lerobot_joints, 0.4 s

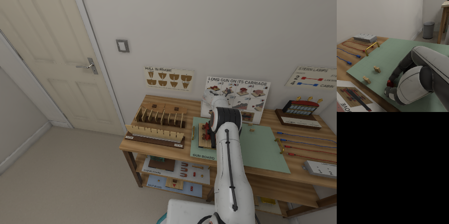R joints 1 68 51 -85 117 151, 703 -235 812, 18 -69 -71, -97 -25 0, 5, tips 22 47 176, 23 84 178, 9 61 100, -14 57 89, -29 56 80. Torso joints 467. Base. Camera 24 167 1538, 71 9 -70, 13 -99 0
{"j1.pos": 0.9, "j2.pos": 68.4, "j3.pos": 51.0, "j4.pos": -84.5, "j5.pos": 117.2, "j6.pos": 151.4, "grip.pos": 4, "thumb_x.pos": 22.1, "thumb_y.pos": 46.6, "thumb_z.pos": 176.5, "index_x.pos": 22.8, "index_y.pos": 84.4, "index_z.pos": 178.2, "middle_x.pos": 8.9, "middle_y.pos": 61.3, "middle_z.pos": 100.1, "ring_x.pos": -13.6, "ring_y.pos": 56.9, "ring_z.pos": 89.0, "little_x.pos": -29.5, "little_y.pos": 56.1, "little_z.pos": 80.1, "t1.pos": 467.3, "forward.pos": 0.0, "left.pos": 0.0, "turn_left.pos": 0.0}

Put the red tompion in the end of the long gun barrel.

{"j1.pos": 0.9, "j2.pos": 66.8, "j3.pos": 51.7, "j4.pos": -85.1, "j5.pos": 118.1, "j6.pos": 150.3, "grip.pos": 0, "thumb_x.pos": 22.2, "thumb_y.pos": 52.0, "thumb_z.pos": 174.9, "index_x.pos": 22.9, "index_y.pos": 80.3, "index_z.pos": 177.2, "middle_x.pos": 9.0, "middle_y.pos": 62.6, "middle_z.pos": 95.1, "ring_x.pos": -14.6, "ring_y.pos": 57.9, "ring_z.pos": 85.0, "little_x.pos": -29.4, "little_y.pos": 57.1, "little_z.pos": 77.1, "t1.pos": 467.3, "forward.pos": -0.1, "left.pos": 0.0, "turn_left.pos": 0.0}
